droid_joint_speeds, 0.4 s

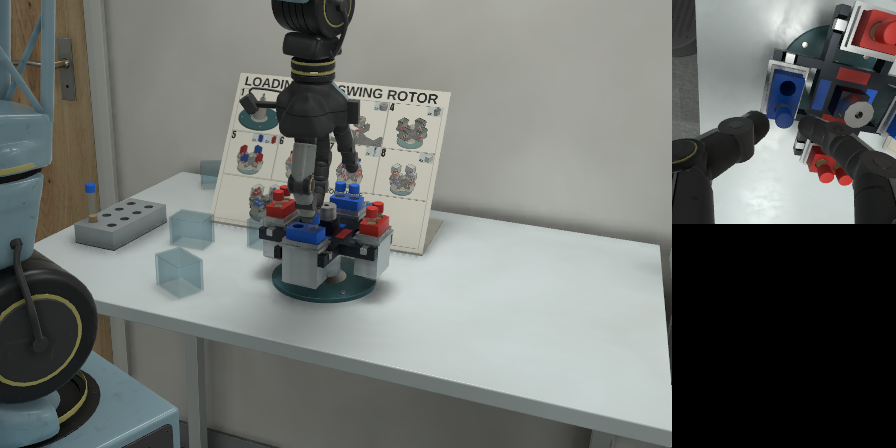R joints 3 0 6 124 2 53 -27, 527 29 164, 6 3 -100, 88 47 6, 25, tips 0 -25 176, 30 124 157, 0 23 178, -30 125 157. Torso joints 321. Base. Camera -213 -663 514, 70 61 -36, 67 -74 3

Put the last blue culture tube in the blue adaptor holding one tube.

[-0.12, -0.09, 0.12, -0.07, 0.00, 0.15, 0.28, 0.84, 0.000, 0.000, 0.000, 0.000, 0.000, 0.000, 0.000, 0.000, 0.000, 0.000, 0.000, 0.000, 0.000, 0.000, 0.000, 0.000]
